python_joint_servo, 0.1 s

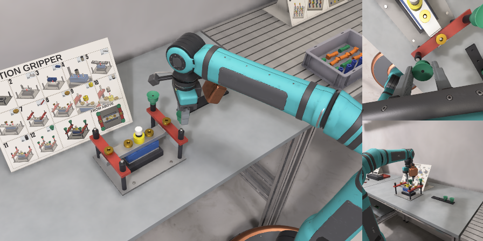R joints -20 -15 106 0 89 135, 477 153 188, 1 -1 -100, 91 -41 1, 38. Base. Camera -172 696 1031, 54 -45 -72, -60 -80 4
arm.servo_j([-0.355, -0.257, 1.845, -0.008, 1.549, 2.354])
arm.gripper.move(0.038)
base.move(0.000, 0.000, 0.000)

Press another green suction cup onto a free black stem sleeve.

arm.servo_j([-0.377, -0.263, 1.856, 0.001, 1.546, 2.375])
arm.gripper.move(0.023)
